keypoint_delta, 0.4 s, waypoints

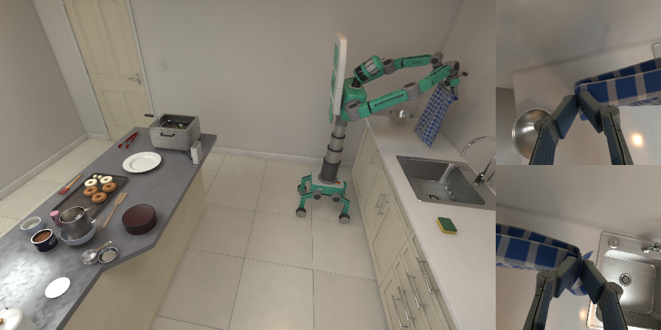R 1498 636 1790, 49 87 -9, -19 0 -98, 5. L 1541 634 2021, 49 86 -9, -19 0 -98, 4. Base. Camera 1107, 1 58 81, 100 -1 0

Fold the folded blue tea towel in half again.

R500500500499500495501500505 L500500500499500496501500505 B500500500
